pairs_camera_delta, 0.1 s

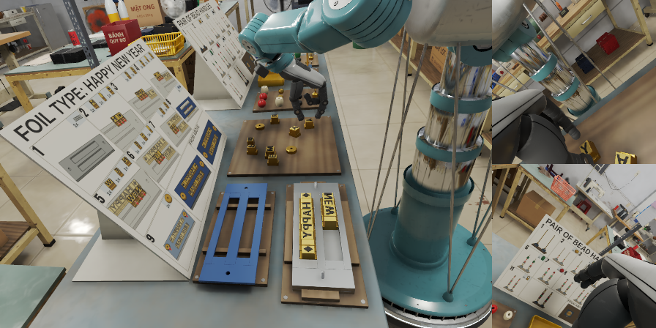R 85 -501 813, 13 82 56, -92 -12 38, 96, tips 15 -12 123, 21 106 124, 4 106 125. L 156 -122 752, 13 82 56, -99 10 9, 13, tips 15 -27 125, 15 -67 125, 6 -43 74. Base. Camera 379, -13 -82 -56

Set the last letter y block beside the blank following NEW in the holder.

R: position x=+0 y=+0 z=+0 | L: position x=-1 y=+3 z=+3 rotation rx=+0.0 ry=+0.4 rz=+0.3 grip=+1 thumb thumb_x=+0 thumb_y=+0 thumb_z=+0 index index_x=+0 index_y=+0 index_z=+0 middle middle_x=+0 middle_y=-1 middle_z=-1 | base forward=+0 left=+0 turn_left=+0.0
